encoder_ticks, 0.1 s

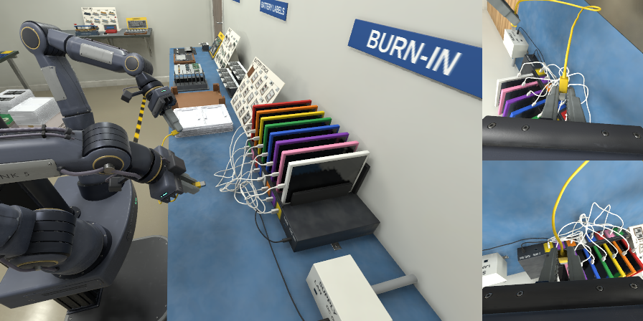R joints 1 -12 11 116 -7 43 5, 412 -187 206, 55 26 -80, -11 96 24, 13. L joints -7 -6 14 115 14 42 43, 388 55 230, 40 -59 -70, -39 58 -71, 11. Torso joints 400. Base. Camera 432 -585 607, 20 74 -64, 97 -24 1
2064,1913,2168,3370,1970,2537,2102,13,1965,1975,2212,3357,2212,2532,2542,11,400,0,0,2048

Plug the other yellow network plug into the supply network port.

2072,1930,2153,3362,1966,2528,2084,8,1958,1993,2208,3354,2235,2522,2505,8,400,0,0,2048
